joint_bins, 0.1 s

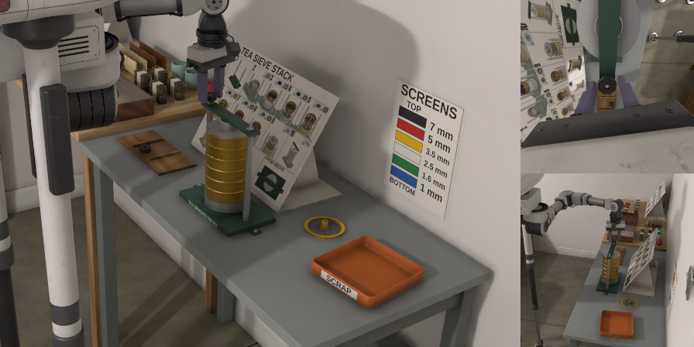R joints -83 95 82 112 82 96 48, 647 203 259, 0 0 -100, -98 -22 0, 39. Torso joints 683. Base. Camera -329 -1234 959, 55 70 -46, 80 -60 5

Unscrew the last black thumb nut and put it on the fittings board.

128 127 127 128 129 130 171 90 128 128 128 128
